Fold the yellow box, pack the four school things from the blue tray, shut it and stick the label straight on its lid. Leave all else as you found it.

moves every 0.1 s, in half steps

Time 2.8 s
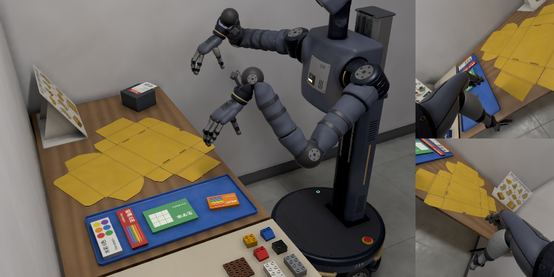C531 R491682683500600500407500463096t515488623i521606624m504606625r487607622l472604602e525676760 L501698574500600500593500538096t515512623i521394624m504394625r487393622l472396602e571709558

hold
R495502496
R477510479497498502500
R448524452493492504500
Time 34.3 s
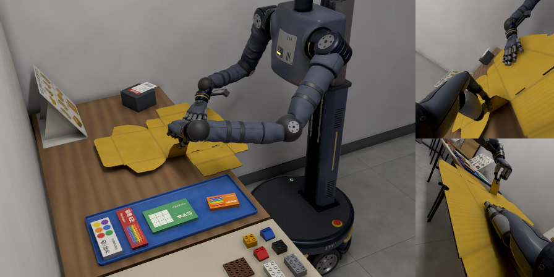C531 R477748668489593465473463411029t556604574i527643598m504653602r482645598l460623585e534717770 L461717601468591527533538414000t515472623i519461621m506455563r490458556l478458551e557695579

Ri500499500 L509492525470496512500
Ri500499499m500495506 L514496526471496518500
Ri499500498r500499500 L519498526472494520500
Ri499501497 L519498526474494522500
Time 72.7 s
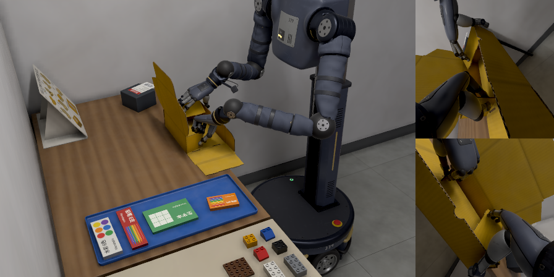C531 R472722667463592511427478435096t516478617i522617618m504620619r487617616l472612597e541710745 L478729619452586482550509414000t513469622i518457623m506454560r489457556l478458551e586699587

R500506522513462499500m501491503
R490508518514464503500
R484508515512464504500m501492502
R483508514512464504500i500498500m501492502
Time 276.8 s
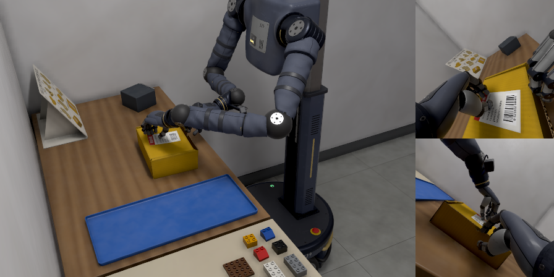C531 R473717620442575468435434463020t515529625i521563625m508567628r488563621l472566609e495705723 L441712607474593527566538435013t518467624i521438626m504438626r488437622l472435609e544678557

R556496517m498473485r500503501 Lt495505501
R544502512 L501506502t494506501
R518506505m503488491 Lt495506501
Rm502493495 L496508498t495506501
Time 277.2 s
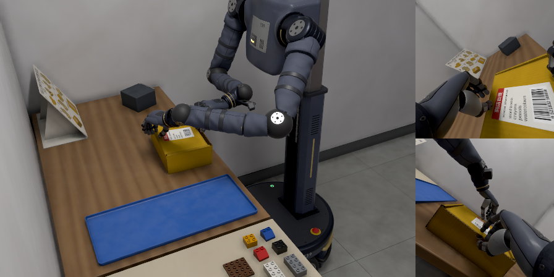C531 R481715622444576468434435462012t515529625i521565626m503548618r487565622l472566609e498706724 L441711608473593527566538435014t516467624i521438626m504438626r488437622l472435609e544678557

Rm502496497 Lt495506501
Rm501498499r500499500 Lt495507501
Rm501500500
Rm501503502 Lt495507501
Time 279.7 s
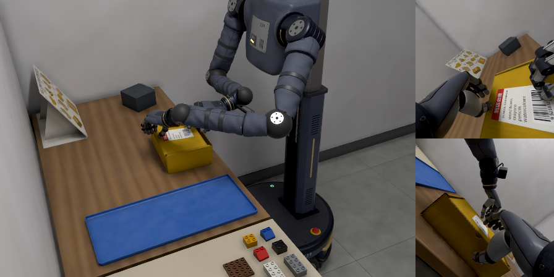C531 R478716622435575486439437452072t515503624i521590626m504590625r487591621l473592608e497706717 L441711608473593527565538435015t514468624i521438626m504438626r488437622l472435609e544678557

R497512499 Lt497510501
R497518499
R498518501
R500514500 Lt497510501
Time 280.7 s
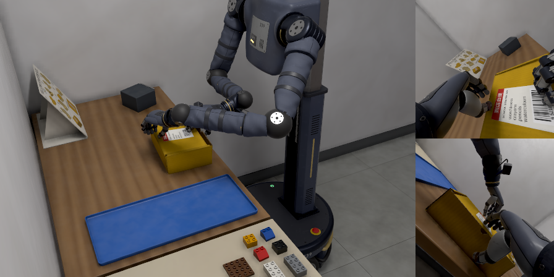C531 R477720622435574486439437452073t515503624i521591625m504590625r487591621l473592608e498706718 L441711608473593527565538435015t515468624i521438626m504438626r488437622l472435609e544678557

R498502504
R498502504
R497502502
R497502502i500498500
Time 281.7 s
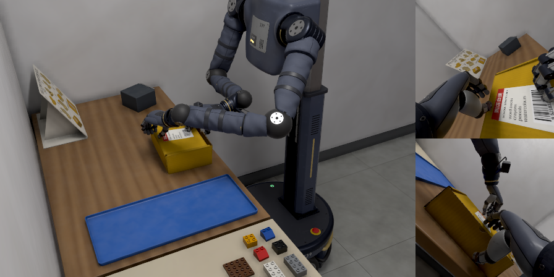C531 R477721624435574486439437452073t515503624i521591625m504590625r487591621l473592608e498706719 L441711608473593527565538435015t515468624i521438626m504438626r488437622l472435609e544678557

R500504500 L501510497
R502508499 L501512497
R500510500 L501514497
R497510499
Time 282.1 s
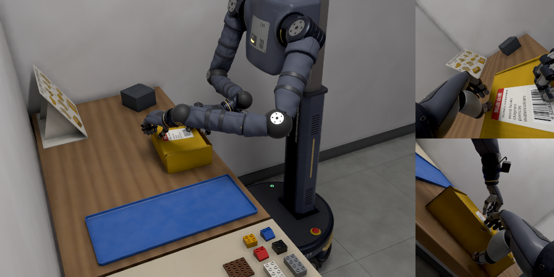C531 R477721624435574486439437452074t515503624i520593625m504591625r487591621l473592608e498706719 L441711608473592527565538435015t515468623i521438626m504438626r488437622l472435609e544679557

R497510502i501495500 L498514497
R498508504 Lt498511503
R496506505i501494501
R496506505i500492501
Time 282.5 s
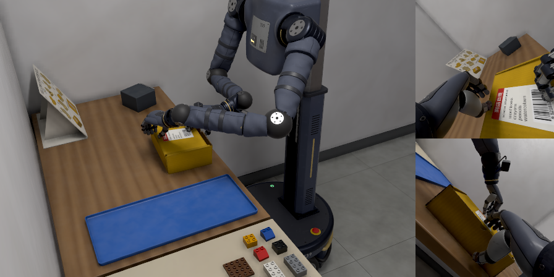C531 R477722624434574485439437452075t515503624i521594625m504592625r487591621l473592608e498706720 L441711608473592527566538435014t516467624i521438626m504438626r488437622l472435609e544679558

R494506506m501498500 L499516498
R494506506i500491501
R494506506i499490501 Lt497512502
R494506506i499490501
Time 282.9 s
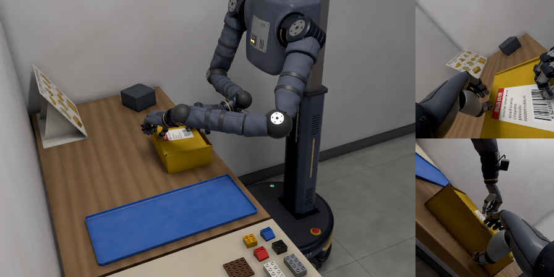C531 R477722625434574485439437452074t515503624i522593625m505591625r487591621l473592608e498706721 L441711608473592527565538435014t516467624i521438626m504438626r488437622l472435609e544679557

Ri499489501 Lt497513502
hold
Ri499489501m499498501
hold
R497508502i499489501m499499500 Lt496514502
R497512502i499489501
R497516502i499488501 L499518498
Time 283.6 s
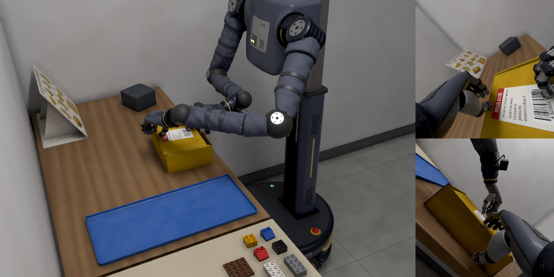C531 R477721625434574485439436452073t515503624i522592625m504590625r487591621l473592608e498706722 L441711608473592527565538435014t515467624i521438626m504438626r488437622l472435609e544679557

R497518502 L499520498
R497522502m501499500
R496524500i499486500 L498522497t497515502
R496526500i499485500
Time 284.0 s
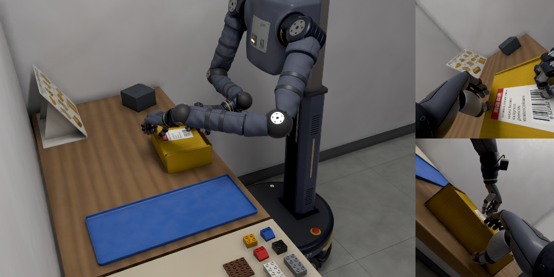C531 R477722625433573484440435453076t515503624i521595625m503593625r487591621l473592608e498706722 L441711608473592527565538435014t514467624i521438626m504438626r488437622l472435609e544679558

R495524503i499483500
R493522507i500481501m501495501 Lt499516502
R492522510i500480501 Lt499517502
R491522513i500479501m501493501e492496510
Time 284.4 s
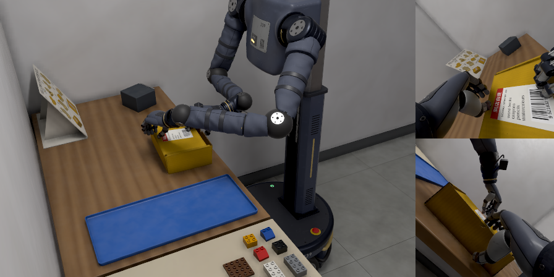C531 R477723626433572484441435453077t515503624i521596625m504594625r487591621l473592608e498706722 L441712608473592527565538435013t514466624i521438626m504438626r488437622l472435609e544679558

R491522513i499478500 Lt500518502
R491522515i499477500m501491500
R491522515i498476500 Lt500519503
R491522515i498475500m500490499 Lt500519503
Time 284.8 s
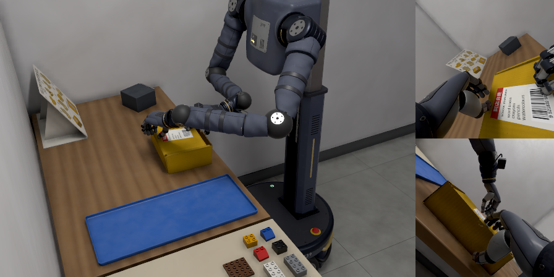C531 R476722627433572483441434453077t515503624i522595625m505594626r487591621l473592608e496705724 L441712608473592527565538435013t514466623i521438626m504438626r488437622l472435609e544679558

Ri498475500m499489499 L501518497
Ri498474500 Lt500519503
Ri498474500m499489500
Ri498474500 Lt501520503
R493524512i498473499
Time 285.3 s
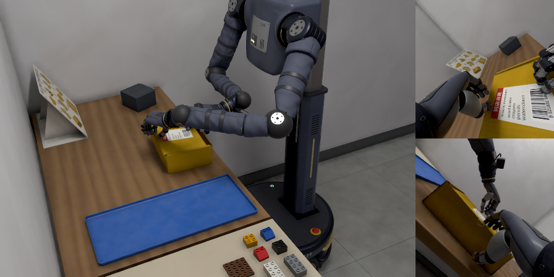C531 R476722627433572483441434453074t515503624i521593625m504591625r487591621l473592608e496705724 L441712608472592527565539435013t515466623i521438626m504438626r488437622l472435609e544679558

R493518512m500490500
R493512512i498473499
R490512518i499474499
R488512529 Lt501521504
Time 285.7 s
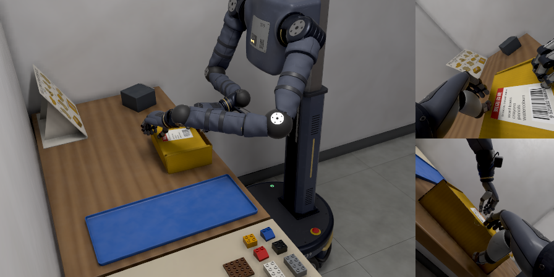C531 R475721629433573484441435453068t515503624i520587626m504585625r487591621l473592608e496705725 L441712607472592527565539435013t515467623i521438626m504438626r488437622l472435609e544679558

R484514539i500478498
R481518541i500480498m499499499
R481518541i500482499m499501500
R483520540i499484499m499503500 L501520497t501521502
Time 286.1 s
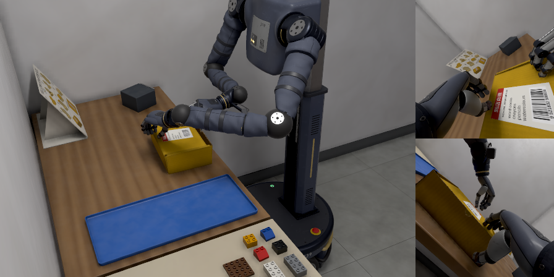C531 R473721637434573484440435453066t515503624i521585626m503583625r487591621l473592608e494703733 L441711608472592527565539435014t515467624i521438626m504438626r488437622l472435609e544679558

R487520527i499485499m500506500 L502508499
Rm501506500 L502494499t501522502
R493518507i498485499 L503488501497494492500
Ri498485499 L506486501493486485500t501511501
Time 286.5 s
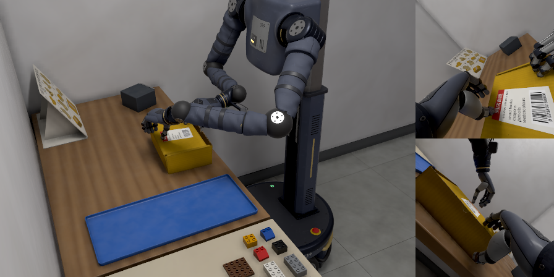C531 R472721638434573484440435453070t515503624i521587626m504590625r487591621l473592608e494703736 L442709607476594525569535436032t515485626i521438626m504438626r488437622l472435609e544677557

Ri498486499 L510488505488476477500t501503500
Ri499487499m500501500 L512494507483468470500t500488499
L512498507482466469500t499483498
Ri499488500 L513500509482466469500t499485498
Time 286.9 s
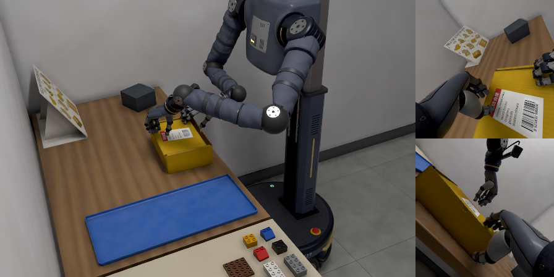C531 R472721638434573484440435453071t515503624i521587625m504590625r487591621l473592608e494703736 L446708608493599510587511451021t515475625i521438626m504438626r488437622l472435609e541672554

L512500507482464469500
Ri499489500 L512500507482464469500
L510502505484466468500
L509506504486470471500t500499500
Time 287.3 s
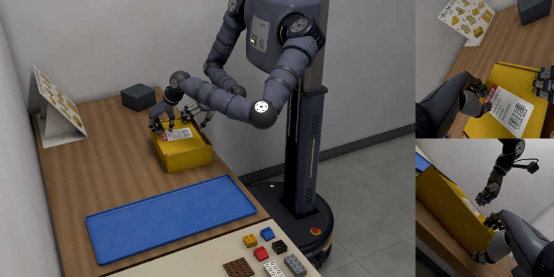C531 R472721639434573484440435453071t515503624i520588625m504590625r487591621l473592608e494703736 L450708609515599499596485476016t515470624i521438626m504438626r488437622l472435609e532670558

Ri499489501 L507514503491482482500
Ri500490501 L502520503496494493500
L502524503
L507522503
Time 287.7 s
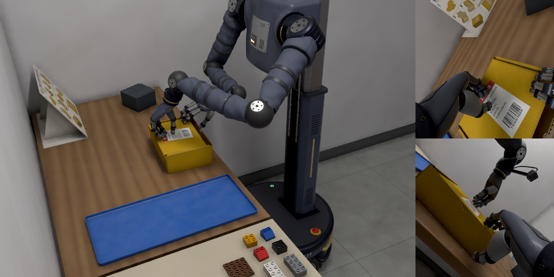C531 R472721639434573484440436453072t515503624i520589626m504590625r487591621l473592608e494703736 L451712609520598497596479482016t515469624i521438626m504438626r488437622l472435609e529670560

Ri500490500 L522516505
L541512509
Ri500491500 L552514512
Ri500491501 L555514512m500499500
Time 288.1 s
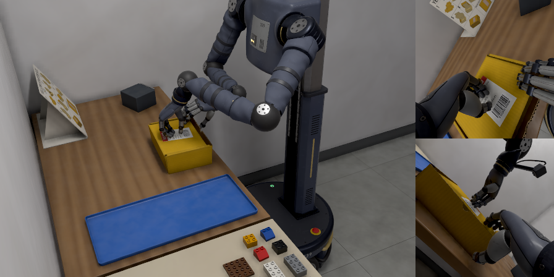C531 R472721639434573484440436453072t515503624i520589625m504590625r487591621l473592608e494703736 L460712612519598497596481482015t515469624i521439625m504438625r488437622l472435609e534672558

Ri501491501 L557514511
L558514513i501498500e531504482
L558514513m500499500
L555514512i501497501
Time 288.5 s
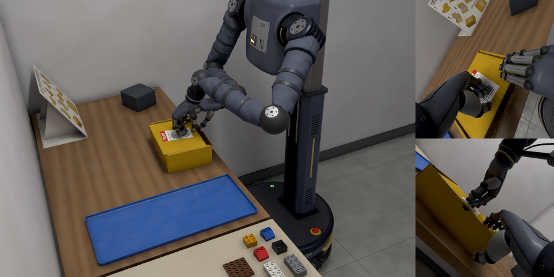C531 R472721639434573484440436453072t515503624i521590626m504590625r487591621l473592608e494703736 L471713615519598497596481482015t515469624i521439625m504438625r488437622l472435609e541673555

L536512508i500497501
Ri500491500 L514512503
Li500497501
hold
Ri500492501 L501512502
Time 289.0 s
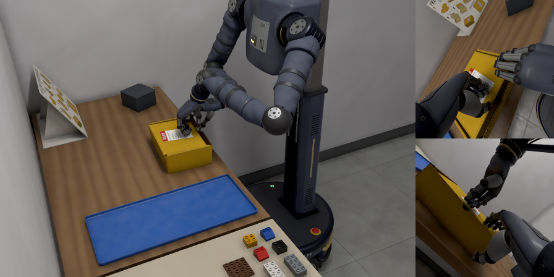C531 R472721639434573484440436453072t515503624i521590625m504590625r487591621l473592608e494703736 L474713615519598497596481482016t515469624i521438625m504438625r488437622l472435609e543673554

L496510517507498496500
L487508527513498494500
L468506520i501495502
L452504502505500497500
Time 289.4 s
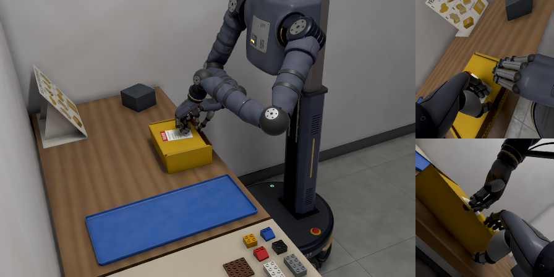C531 R472721639434573485440436453072t515503624i521590625m504590625r487591621l473592608e494703736 L471713619521598502596480482014t515469624i521440625m504440624r488437622l472435609e540675557

L441502490i500493502m499497502
L438502485i500493502
L438502485i500493502m499497502
L441502486i500494501
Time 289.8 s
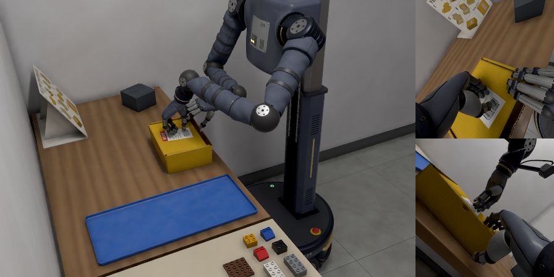C531 R472721639434573485440436453072t515503624i521590625m504590625r487591621l473592608e494703736 L459712617522598504596479482015t515469624i521438626m503439625r488437622l472435609e533673560

L442502483m500497501
L444504479
Ri501492500 L468504468
L496504457m501497501
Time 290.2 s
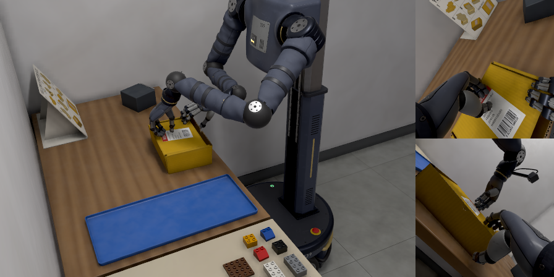C531 R472721639434573484440436453072t515503624i521590625m504590625r487591621l473592608e494703736 L450712613522598504596479481017t515469624i521436626m504437625r488437622l472435609e528671562

L511506450
L518508453i500499500
L532510472i501500500m500501500
Ri500492501 L549510495i500501500m500502499e539500475
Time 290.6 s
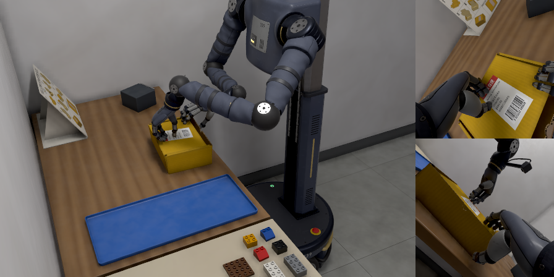C531 R472721639434573484440436453072t515503624i521590625m504590625r487591621l473592608e494703736 L455712605521598504596480482018t515469624i521434626m504437625r488437622l472435609e537671555

L558512508
L560514512i500502500
L561512513i500501500
L560512512i500501500
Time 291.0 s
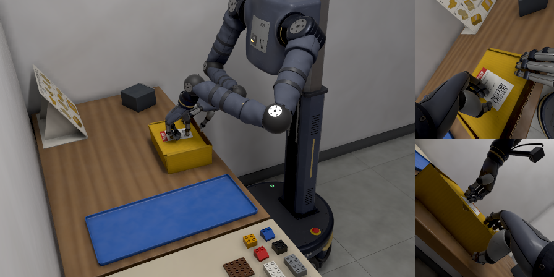C531 R472722639434573484440436453073t515503624i521591625m504590625r487591621l473592608e494703736 L466712607520598503596481482016t515469624i521437626m504438625r488437622l472435609e543672553

Ri500491501 L560512512m499500500
L554512510
R494512502 L535512506
hold
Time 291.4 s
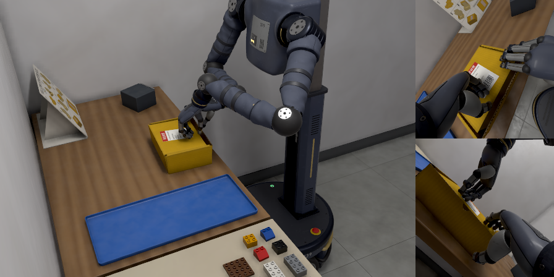C531 R472722639434573484440436453073t515503624i521590625m504590625r487591621l473592608e494703736 L476713609520598503596481482015t515469624i521438625m504438625r488437622l472435609e550672550

hold
Lm501499501
R494510502 L502508499t500504500i500494500m501494501r500496500l500496500
R494500502 L502496499t500513500i500484500m501483501r500490500l500488500
R495486503 L502484499t500516500i500477499m501481501r500484500l500487500
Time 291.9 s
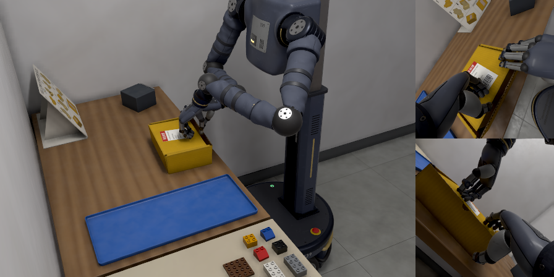C531 R472721639434574485440436452072t515503624i521589626m504590625r487591621l473592608e494703736 L477713609521598503596480482023t515473625i521434625m504434625r488433622l472431609e550672550

R497476502e489496498 L496476498t500513500i500478499m500480501r500489500l501488500
R500470504i500497500 L496472493501502502500i500493500m500492500r500492500
R497468521494498502500i500505499 L497464469503508512500i500503501m499499500
R486468545487498506500i500507499 L494460439505514523500m499503500l500499500
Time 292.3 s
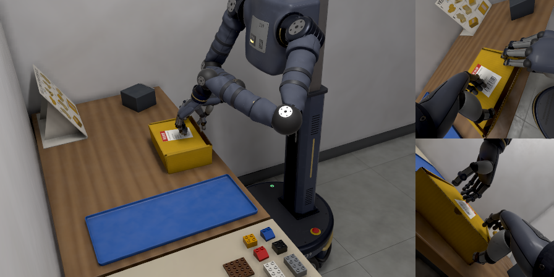C531 R471715641435574484439436453069t515503624i521583626m504590625r487591621l473592608e492701738 L476706606518598504596483479053t515485625i521417625m505417625r488421622l473419609e551669548

R473474569481498507500i500507499 L490464418508520531500m499503500
R456480580475498509500 L488468410510524534500m500502500
R428488551473498510500 L486468404509524537500
R405492511476498511500e463460528 L486466400509522537500
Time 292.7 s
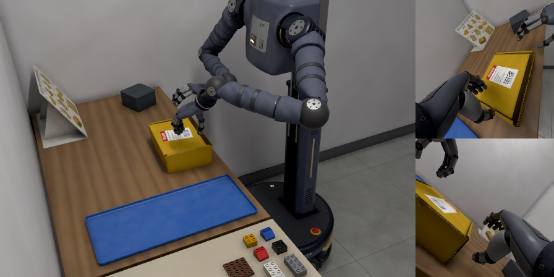C531 R461710654431566471444425464072t515503624i521590625m504590625r487591621l473592608e488692756 L473699588494599509592508463050t515486625i521420626m504420626r488420622l473419609e570660540

R395494484480500510500e458474498 L488468396508522535500
R401494475484500508500 L487470402509522532500
R440496484489500505500 L490480440507514522500
L498492482
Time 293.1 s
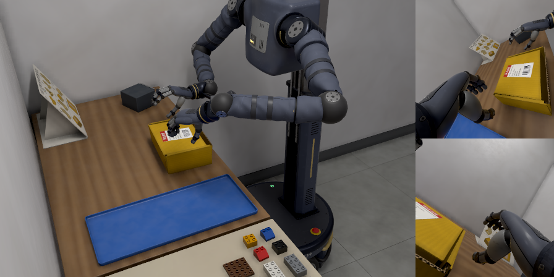C531 R442709650427558463449418473072t515503624i521590625m504590625r487591621l473592608e481688755 L470692569474595517582531452050t515486625i521420626m504420626r488420622l473419609e579656539

R501500502
hold
L500502500
hold
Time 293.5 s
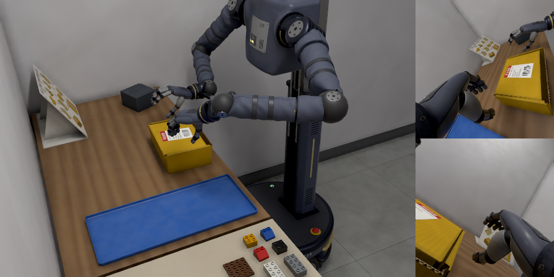C531 R442709650427557463449418474072t515503624i521590625m504590625r487591621l473592608e481688755 L470692569474595517582531451050t515486625i521420626m504420626r488420622l473419609e580656539

R517500508503500493500 L490504511497494492500
R547500522509500480500 L475508528495482477500
R566502529513500475500 L464510540494472468500
R574506524510500479500 L458512541493470464500
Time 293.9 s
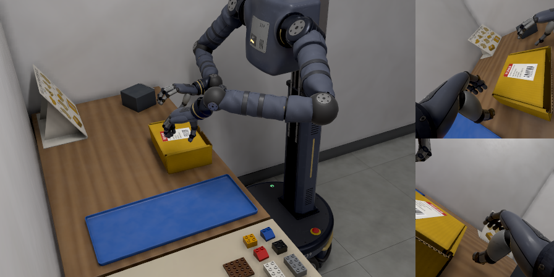C531 R451709654434567466440426469072t515503624i521590625m504590625r487591621l473592608e483687758 L466694574486598512590518461050t515486625i521420626m504420626r488420622l473419609e571657539

R577508513507500488500 L455514538493470464500
R581510500504500495500e528524492 L456514535492470465500
R579510485e528534473 L457514537492468465500
R570510465 L460514538492468465500
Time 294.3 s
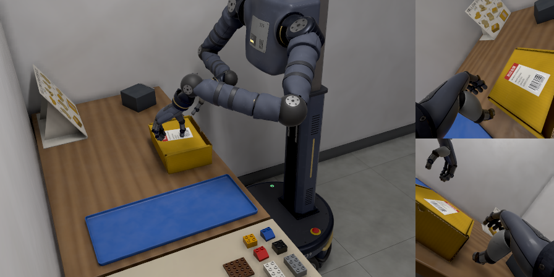C531 R468711655438572469436431467072t515503624i521590625m504590625r487591621l473592608e490692756 L457697581511599507598490483050t515486625i521420626m504420626r488420622l473419609e549660544

R554510444 L460516538493470464500
R537508429 L461516535493472464500
R526508422 L461520539493474467500e409486554
R524506418 L461524546494478473500
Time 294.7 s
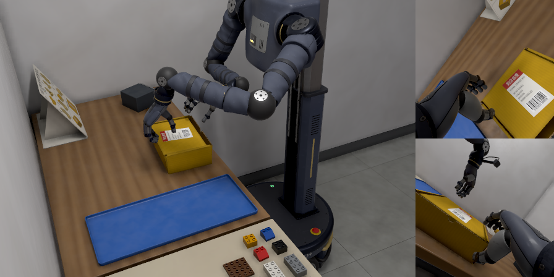C531 R477713641438572469436431467072t515503624i521590625m504590625r487591621l473592608e496702740 L450701589536593508593463505050t515486625i521420626m504420626r488420622l473419609e528658554

R525506420 L462530560495486482500
R522506419e515518417 L465536575
R512504433e507508434 L473540569
R495504458e500502462 L484540546
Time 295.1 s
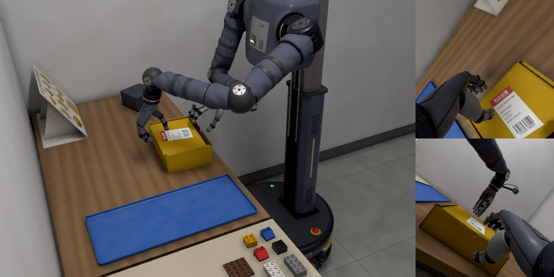C531 R482714624438572469436430467072t515503624i521590625m504590625r487591621l473592608e500707723 L442708603544590509589456511050t515486625i521420626m504420626r488420622l473419609e515660567

R483506480e491498487 L494536520
R479506490 L500530507
R482504495 L504522502
hold
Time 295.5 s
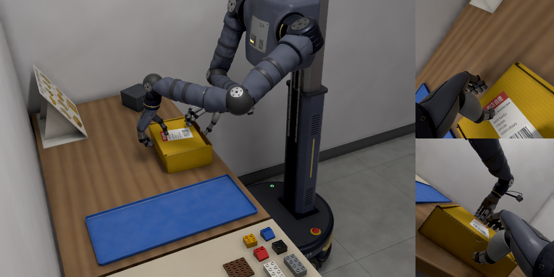C531 R478716621438572469436431467072t515503624i521590625m504590625r487591621l473592608e498706721 L442715606543590509589456511050t515486625i521420626m504420626r488420622l473419609e515663569

L502502499
L500500500500498500500
L500500500
hold
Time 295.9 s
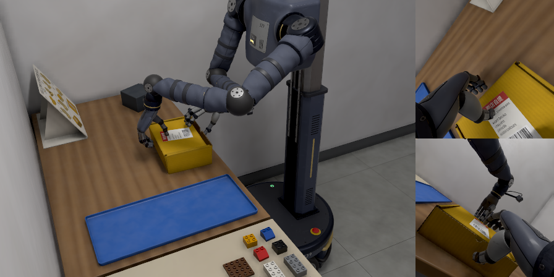C531 R478716621438572469436431467072t515503624i521590625m504590625r487591621l473592608e498706721 L442715606543590509589456512050t515486625i521420626m504420626r488420622l473419609e515663569

hold
hold
R501498502
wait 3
R497500499 L504498502
